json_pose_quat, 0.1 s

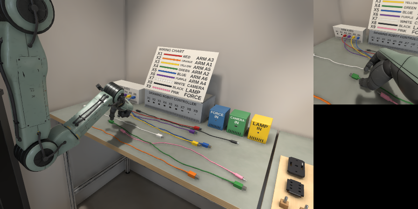R 318 358 54, -31 39 -87, 78 62 0, 16, tips 20 31 149, 21 81 150, 8 52 89, -13 48 79. Base. Camera 278 -614 493, 24 90 -36, 97 -24 4
{"arm": {"position": [0.318, 0.358, 0.054], "rotation": [0.233, -0.421, -0.870, -0.112], "gripper": 0.016, "thumb": [0.020, 0.031, 0.149], "index": [0.021, 0.081, 0.150], "middle": [0.008, 0.052, 0.089], "ring": [-0.013, 0.048, 0.079]}, "base": [0.000, 0.000, 0.000]}

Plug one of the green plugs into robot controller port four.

{"arm": {"position": [0.317, 0.358, 0.048], "rotation": [0.233, -0.413, -0.873, -0.111], "thumb": [0.020, 0.032, 0.149], "index": [0.020, 0.080, 0.150], "middle": [0.008, 0.053, 0.089], "ring": [-0.013, 0.049, 0.079]}}
